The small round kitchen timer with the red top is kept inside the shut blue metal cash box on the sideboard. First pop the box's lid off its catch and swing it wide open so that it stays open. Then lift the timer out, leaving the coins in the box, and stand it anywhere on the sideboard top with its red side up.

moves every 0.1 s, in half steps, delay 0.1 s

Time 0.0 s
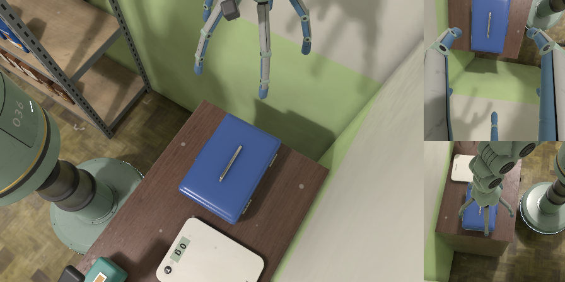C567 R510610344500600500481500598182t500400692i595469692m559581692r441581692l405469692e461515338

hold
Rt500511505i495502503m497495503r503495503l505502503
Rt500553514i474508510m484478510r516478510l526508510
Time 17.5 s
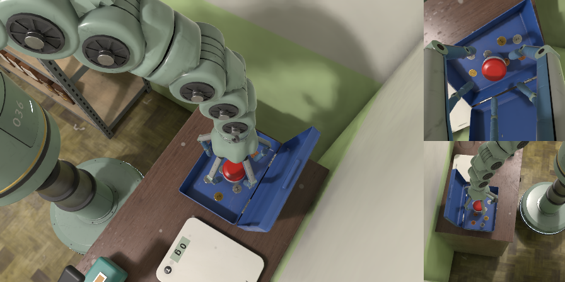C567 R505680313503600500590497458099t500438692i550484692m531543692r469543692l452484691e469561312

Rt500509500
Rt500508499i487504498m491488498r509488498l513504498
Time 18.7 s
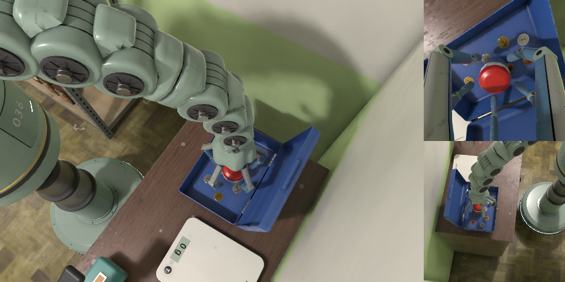C567 R505693312503600500590497457085t500451691i546485691m529539692r471539692l453485691e470573311

R500520500t500511500i489503500m493491500r507491500l511503500
Rt500512500i489504500m493490500r507490500l511504500
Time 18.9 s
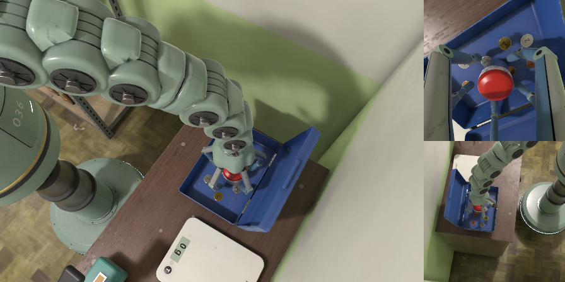C567 R505697312503600500590497457078t500455692i544486692m527537692r473537692l456486691e470578311

R500504500t500512500i488504500m493490500r507490500l511504500
Rt500502500i498501500m498498500r502498500l502501500
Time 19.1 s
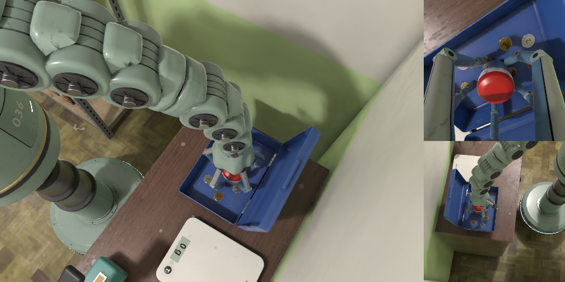C567 R505698312504600500590497457062t500463692i536488692m522530692r478530692l464488691e470578311

Rt500505498i492502497m495493497r505494497l507502498
Rt500511496i484505494m489485494r510486494l515505495
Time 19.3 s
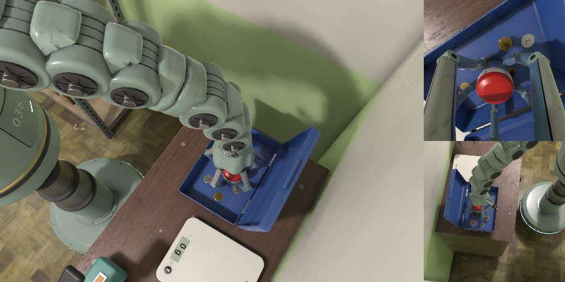C567 R505698312504600500590497457059t500465692i535489692m521529692r479529692l466489692e470578311

Rt500517495i477507493m485480492r514481492l522507493
Rm486481493r513482494l520507494
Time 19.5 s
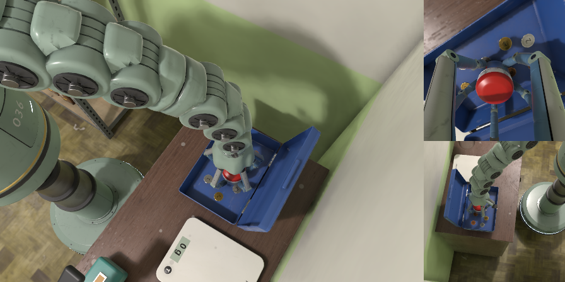C567 R505698312504600500590497457057t500465691i534489691m521528691r480528691l467489691e470578311

R500498500
R500488500r513482494
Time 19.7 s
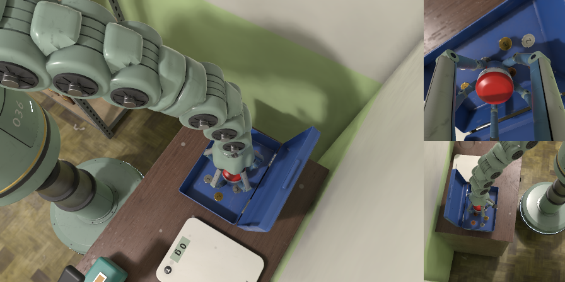C567 R505698312504600500590497457056t500466691i533489691m520528691r480527690l468490690e470578311

R499474498
R499456498
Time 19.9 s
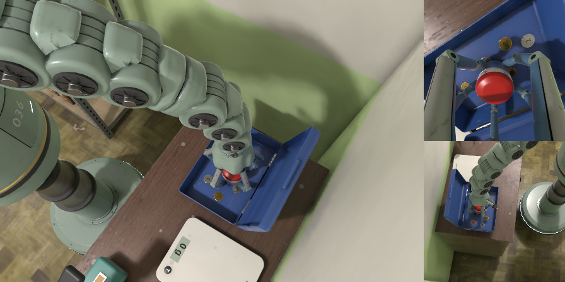C567 R505698312504600500590497457056t500466691i533489691m520528691r480527691l468490690e470577311

R498440501
R498436501
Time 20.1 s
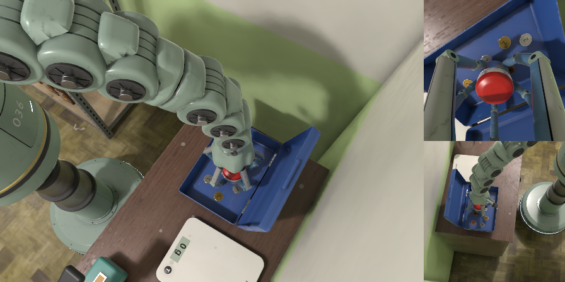C567 R505692312504600500590496457056t500466691i533489691m520528691r480527691l468490690e470569312

R496442499
R493456498
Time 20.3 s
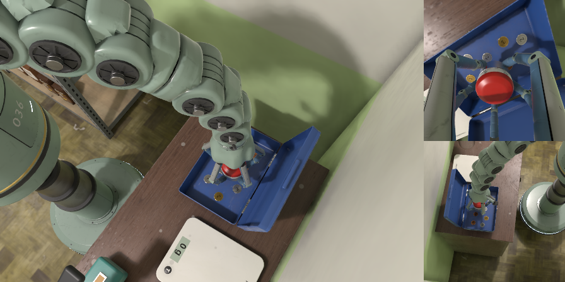C567 R505685312505600500590496457056t500466691i533489691m520528691r480527691l468490690e469563312

R489474500
R496486499
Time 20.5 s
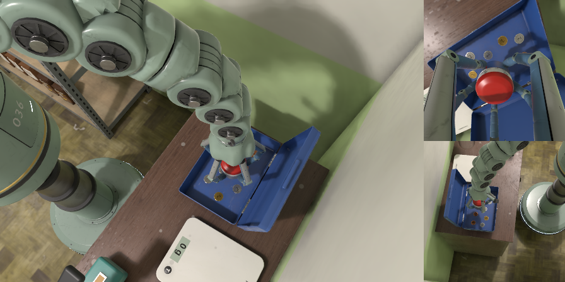C567 R503681312504600500590496457056t500466691i533489691m520528691r480527691l468490690e468560313

R500494500
hold
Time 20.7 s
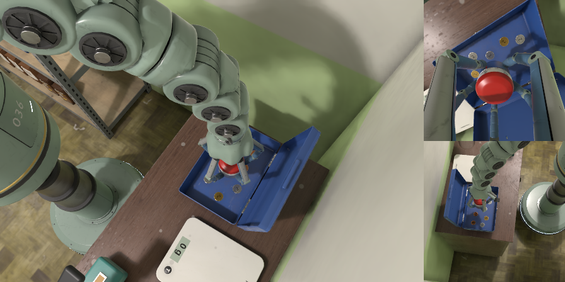C567 R503680312504600500590496457056t500466691i533489691m520528691r480527691l468490690e468559313

hold
R482496498
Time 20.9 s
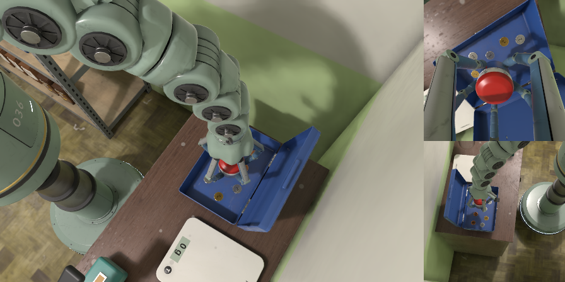C567 R503680312504600500590497457056t500466691i533489691m520528691r480527691l468490690e468560313

R463494496
R439492494
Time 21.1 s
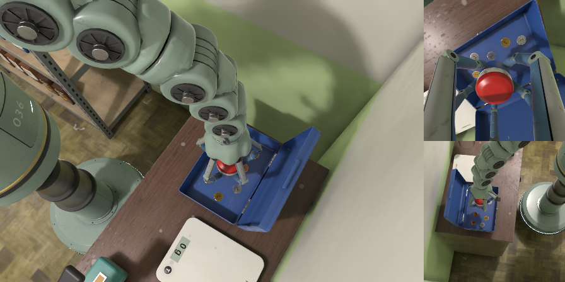C567 R499679312504600500590496457056t500466691i533489691m520528691r480527691l468490690e467557313

R423492491
R413492488
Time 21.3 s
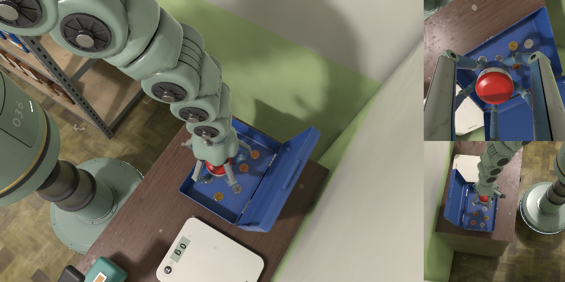C567 R492679311505600500590496457056t500466691i533489691m520528691r480527691l468490690e464553314

R407496488
R405500489
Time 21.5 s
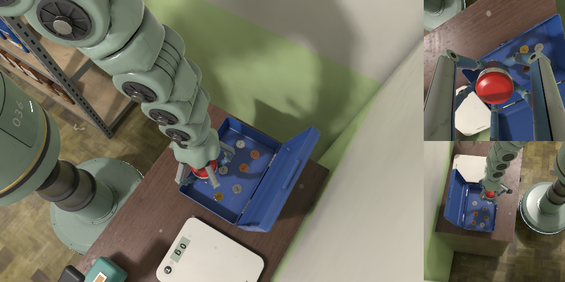C567 R482678309505600500590495457056t500466691i533489691m520528691r480527691l468490690e462550314

R403506490
R406516491
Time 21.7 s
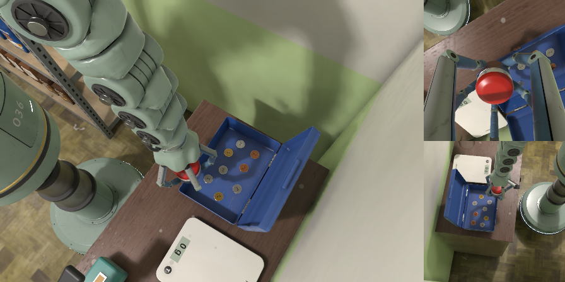C567 R472679308505600500590495457056t500466691i533489691m520528691r480527691l468490690e458549311

R412526491
R428546494
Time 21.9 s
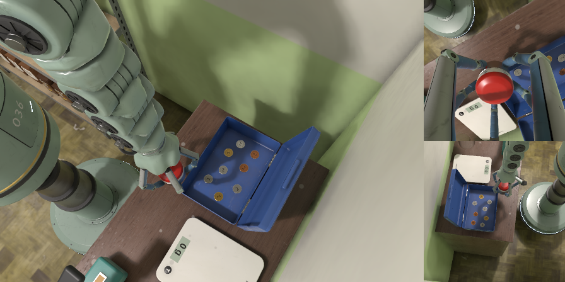C567 R462682307505600500590496457056t500466691i533489691m520528691r480527691l468490690e456550307

R449560495
R470556498
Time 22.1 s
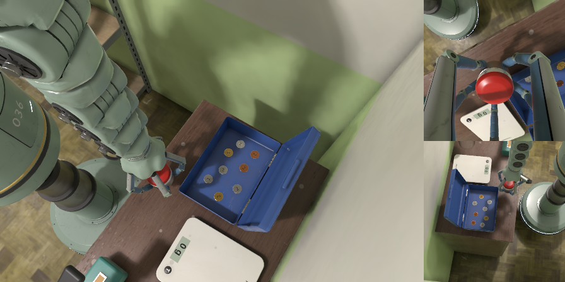C567 R457686307504600500590496457056t500466691i533489691m520528691r480527691l468490690e455553305

R487546498
R496538499
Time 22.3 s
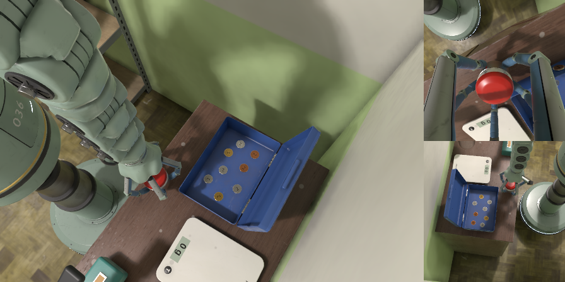C567 R455692306504600500590497457056t500466691i533489691m520528691r480527691l468490690e455560304

R500534500
R500524500500500500500
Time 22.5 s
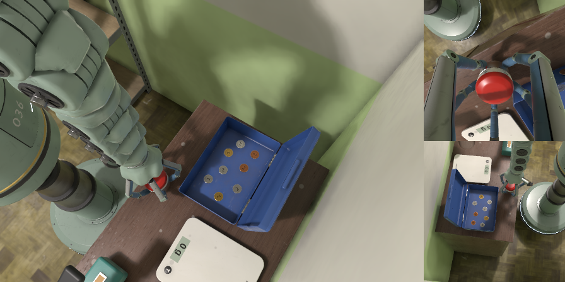C567 R455696306503600500590497457056t500466691i533489691m520528691r480527691l468490690e456564303

R500516500
R502508499
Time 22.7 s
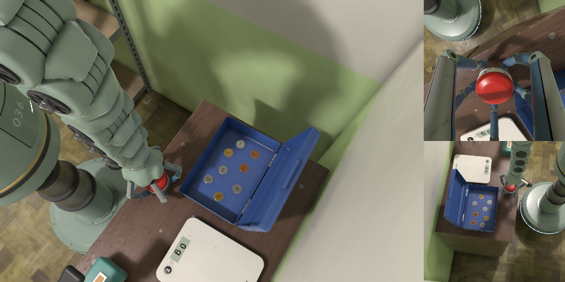C567 R455699306503600500590497457056t500466691i533489691m520528691r480527691l468490690e456568303

hold
hold
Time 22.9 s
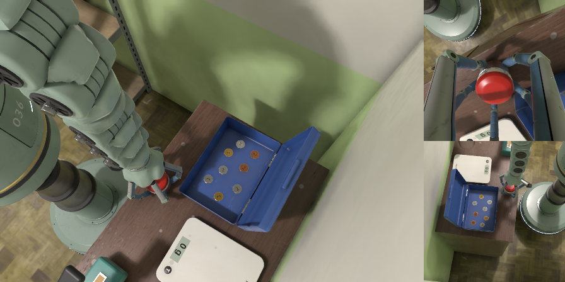C567 R455699306503600500590497457056t500466691i533489691m520528691r480527691l468490690e456568303

hold
R500500500t500508498i489503498m493490498r506491498l510503498
Rt500499500i500500501m500500501r500500501l500500501
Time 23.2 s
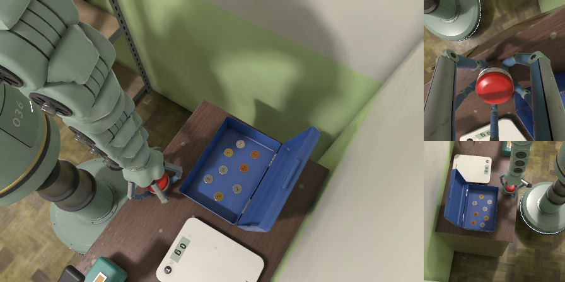C567 R455700306503600500590497457056t500466691i533489691m520528691r480528691l468490690e456569303

Ri501500500m500501500r499501500l499500500
Rt500499500i501500500m501501500l499500500
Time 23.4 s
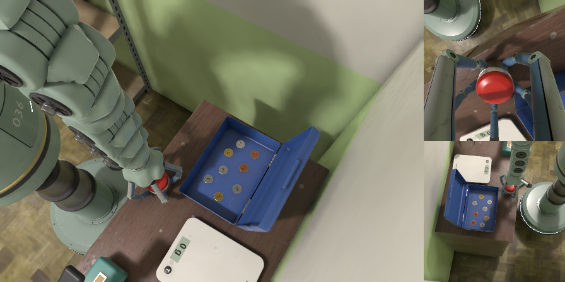C567 R455699306503600500590497457059t500464691i535489692m521529692r479529691l467489691e456568303

Rt500498500i501500499m501501499r499501499l498499499
Rt500497500i502499500m501502500r499502500l498499500
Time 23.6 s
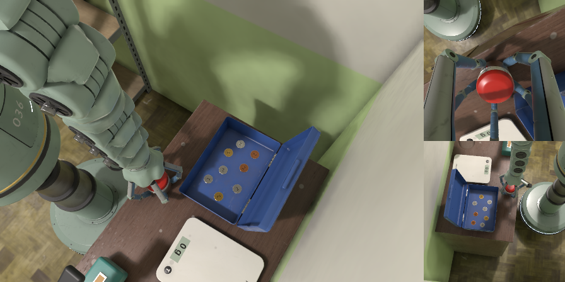C567 R455700306503600500590497457061t500464691i535489691m522530691r479529691l466489691e456569303

Rt500492500i507498500m505506500r495507500l492497500
Ri507498500
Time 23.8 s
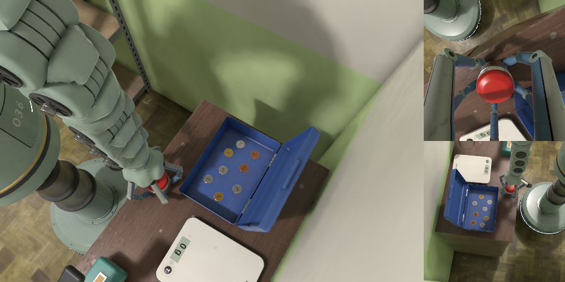C567 R455700306503600500590497457064t500461691i537488691m523531691r478530691l464488691e456569303

Rt500495500
Ri502499500m501502500l497499500
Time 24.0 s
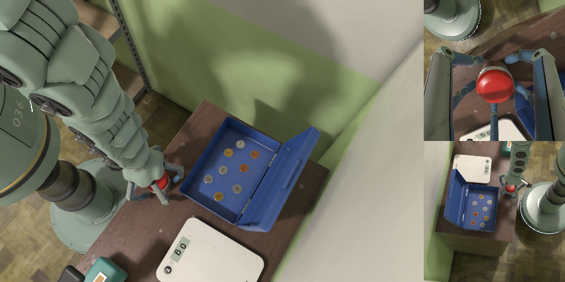C567 R455700306503600500590497457076t500455691i542486691m526536691r474536691l458486691e456569303

R500494500r499501501l498499501
R500482500
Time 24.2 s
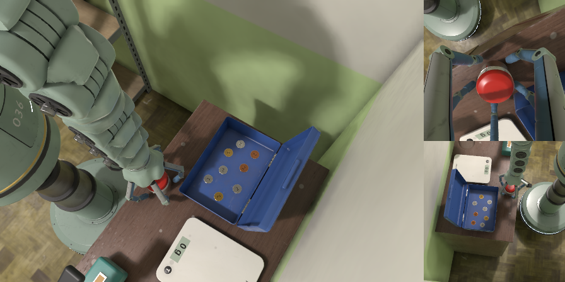C567 R455699306503600500590497457077t500455691i543486691m526536691r474536691l457486691e456569303

R500462500
R500438500
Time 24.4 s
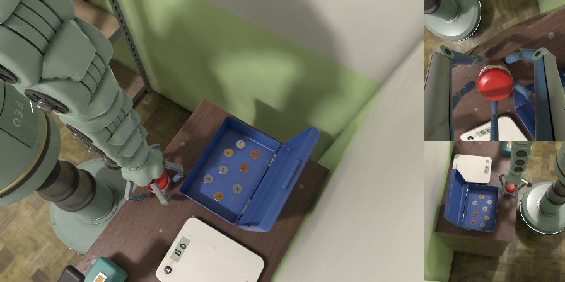C567 R455695306504600500590497457078t500455691i543486691m527536691r473537692l456486692e455564303

R500420500
R500406500
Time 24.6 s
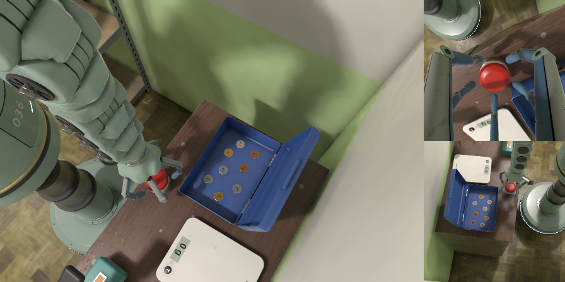C567 R455689306504600500590496457078t500455691i543486691m527536691r473537692l456486692e455560303

R498404501
R500408500
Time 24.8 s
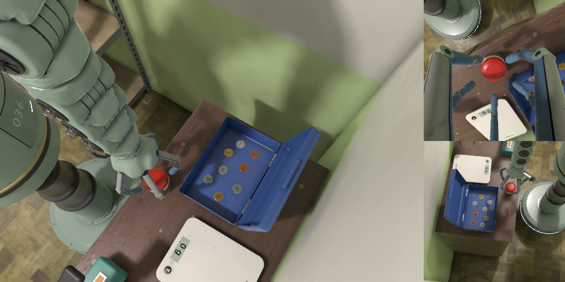C567 R455679306505600500590496457078t500455691i543486691m527537691r473537692l456486692e453550305

R499426498
R498446501
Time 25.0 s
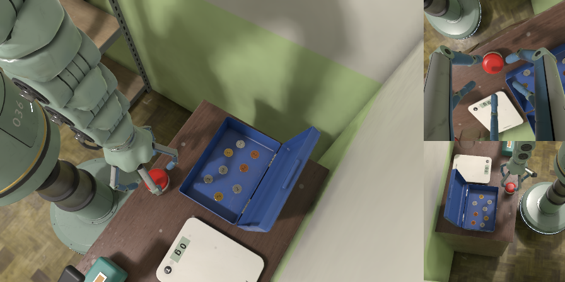C567 R455668306505600500590496457078t500455691i543486691m527537691r473537692l456486692e449537307

R498468501
R502486499
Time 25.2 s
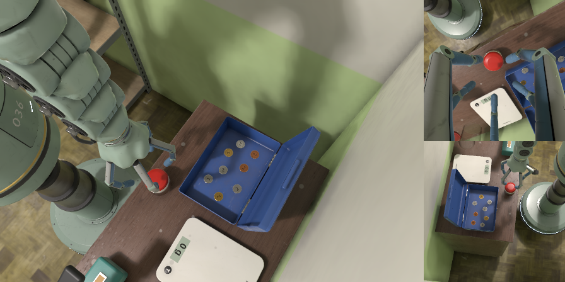C567 R455665306504600500590496457078t500455691i543486691m527537691r473537692l456486692e448534307

hold
hold
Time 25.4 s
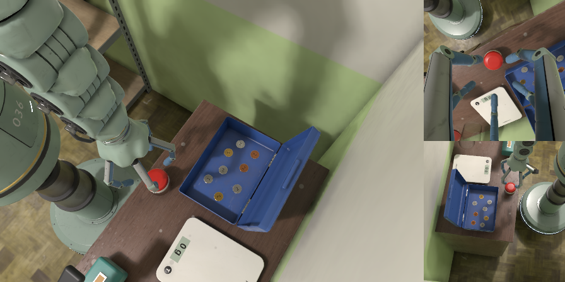C567 R455664306504600500590497457078t500455691i543486691m527537691r473537692l456486692e447533308

hold
hold
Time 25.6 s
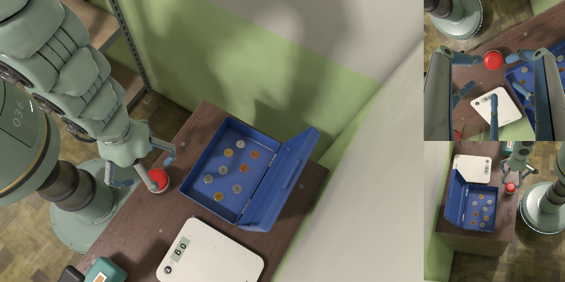C567 R455664306503600500590497457078t500455691i543486691m527537691r473537692l456486692e448533308

hold
hold
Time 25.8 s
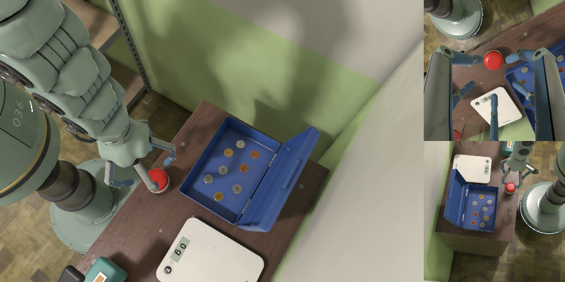C567 R455664306503600500590497457078t500455691i543486691m527537691r473537692l456486692e448533308

hold
hold
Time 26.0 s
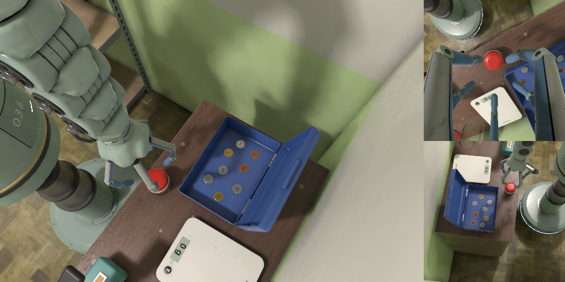C567 R455664306503600500590497457078t500455691i543486691m527537691r473537692l456486692e448533308

hold
hold
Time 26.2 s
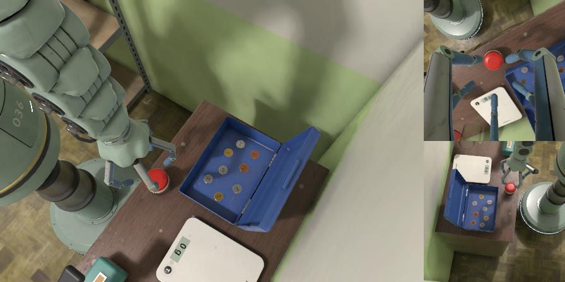C567 R455664306503600500590497457078t500455691i543486691m527537691r473537692l456486692e448533308

done
